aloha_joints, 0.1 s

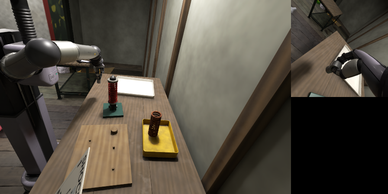R joints 121 35 71 121 -61 -41 -11, 355 77 176, 0 0 -100, 5 100 0, 10, tips 13 29 103, 20 52 105, 5 52 104, -8 35 48. Torso joints 753. Base. Camera 572 -757 539, 10 86 -50, 99 -5 12
[2.111, 0.613, 1.246, 2.117, -1.071, -0.720, -0.196, 0.13, 0.013, 0.029, 0.103, 0.020, 0.052, 0.105, 0.005, 0.052, 0.104, -0.008, 0.035, 0.048, 0.753, 0.000, 0.000, 0.000]

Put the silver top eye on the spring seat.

[2.180, 0.642, 1.381, 2.017, -0.899, -0.908, -0.260, 0.00, 0.014, 0.046, 0.097, 0.019, 0.043, 0.102, 0.005, 0.043, 0.101, -0.008, 0.035, 0.047, 0.754, 0.000, 0.000, 0.000]
